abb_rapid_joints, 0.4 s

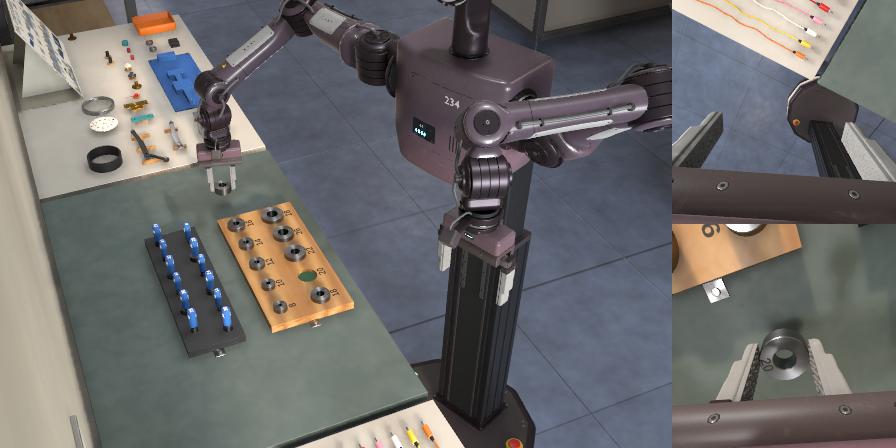R joints 83 102 -114 90 -59 3 23, 265 -597 49, 2 2 -100, 82 -57 0, 44. L joints 162 47 -147 107 -84 41 129, 427 322 401, 0 0 -100, 0 -100 0, 110. Torso joints 878. Base. Camera 1320 921 1350, -55 -56 -62, -71 70 -1
T_ROB_R: MoveAbsJ [83.5,102.4,-114.0,89.9,-58.8,2.6,22.6], vmax, fine, tool0;
T_ROB_R: g_MoveTo 43.8;
T_ROB_L: MoveAbsJ [161.8,47.1,-146.7,107.4,-84.1,40.8,129.2], vmax, fine, tool0;
T_ROB_L: g_MoveTo 110.0;
Set_torso [877.9];
Set_base [0.0,0.0,0.0];

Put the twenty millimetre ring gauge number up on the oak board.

T_ROB_R: MoveAbsJ [83.4,103.3,-114.6,107.0,-57.2,-4.2,36.0], vmax, fine, tool0;
T_ROB_R: g_MoveTo 33.9;
T_ROB_L: MoveAbsJ [161.8,47.1,-146.6,107.5,-84.0,40.7,129.3], vmax, fine, tool0;
Set_base [0.1,0.0,0.0];
